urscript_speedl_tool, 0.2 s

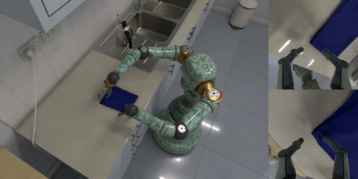R -197 979 582, -45 87 -23, 81 50 31, 36, tips 0 -24 97, 0 23 97. L -40 977 480, -14 91 39, -27 -41 87, 37, tips 0 24 96, 0 -24 97. Camera 1869, 0 84 55, 100 0 0

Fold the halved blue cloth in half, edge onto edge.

speedl(in_tool([-0.007, -0.069, -0.133, 0.14, 0.02, -0.08]), a=5) # right
rq_move(141) # right
set_thumb([0.000, 0.000, 0.000]) # right
set_index([0.000, 0.000, 0.000]) # right
speedl(in_tool([0.003, 0.025, -0.151, 0.13, 0.05, 0.28]), a=5) # left
rq_move(140) # left
set_thumb([0.000, 0.000, 0.000]) # left
set_index([0.000, 0.000, 0.000]) # left
